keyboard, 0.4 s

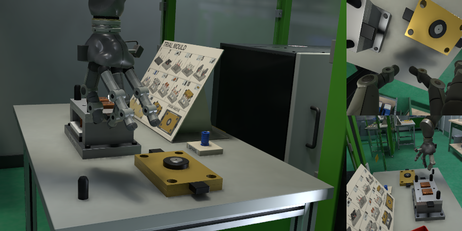R -136 209 882, 0 100 0, 71 0 -70, 25, tips 0 -25 176, 30 123 158, 0 23 178, -30 124 158. Camera 340, 1 22 98, 100 -5 0

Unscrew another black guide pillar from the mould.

> d10 r28 w70 e42
